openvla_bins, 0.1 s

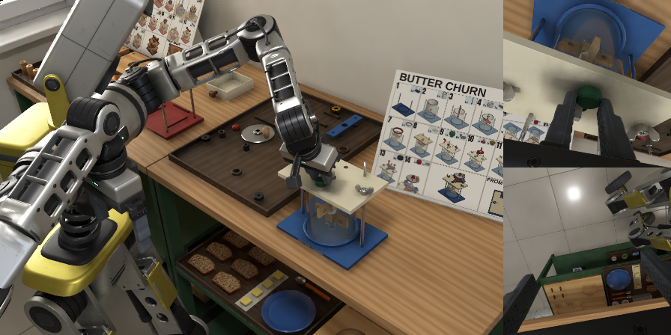R -213 100 988, 7 81 58, -71 -37 60, 110. L 152 20 1305, 34 48 81, -80 -30 52, 24. Base. Camera 970, -7 -81 -58

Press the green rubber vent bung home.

128 128 128 128 128 128 255 128 129 129 128 128 128 1 128 128 128
